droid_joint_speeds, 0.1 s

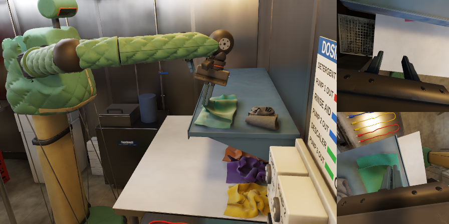R joints 101 38 -101 63 -82 106 -67, 944 -408 1335, -26 -14 -96, -97 1 26, 2. L joints 81 71 -76 116 79 -86 45, 724 417 1275, 24 0 -97, 0 -100 0, 46. Torso joints 908. Base. Camera 1104 -1336 1646, -29 89 -34, 96 28 -8

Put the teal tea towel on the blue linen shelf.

[-0.07, 0.02, -0.04, -0.01, 0.04, 0.08, 0.08, 1.00, 0.00, 0.00, 0.00, 0.00, 0.00, 0.00, 0.00, 0.49, 0.000, 0.000, 0.000, 0.00]
